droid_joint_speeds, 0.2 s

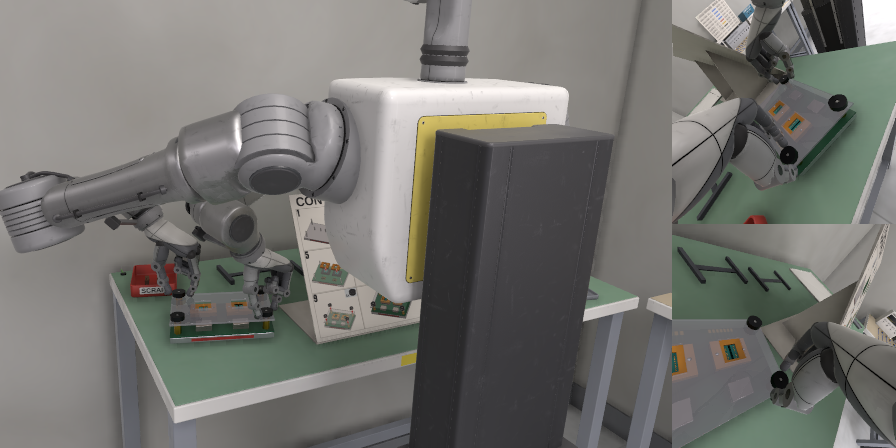R joints 87 -3 -94 82 -103 107 -9, 402 112 61, 0 0 -100, 38 -92 0, 18, tips 15 28 134, 17 74 135, 7 48 68, -11 47 60. L joints 48 54 -51 96 106 -83 -80, 559 240 60, 0 0 -100, 55 84 0, 18, tips 15 -27 134, 16 -74 135, 7 -48 68, -11 -46 60. Torso joints 811. Base. Camera -638 564 589, 83 -48 -30, -49 -87 4

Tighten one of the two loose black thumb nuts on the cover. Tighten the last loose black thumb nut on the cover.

[0.00, 0.00, 0.00, 0.00, 0.00, 0.00, 0.00, 0.81, 0.000, 0.000, 0.000, 0.000, 0.000, 0.000, 0.000, -0.003, 0.028, 0.000, -0.007, 0.024, 0.00, 0.00, 0.00, 0.00, 0.00, 0.00, 0.00, 0.81, 0.000, 0.000, 0.000, 0.000, 0.000, 0.000, 0.000, 0.002, 0.028, 0.000, 0.007, 0.024, 0.000, 0.000, 0.000, 0.00]
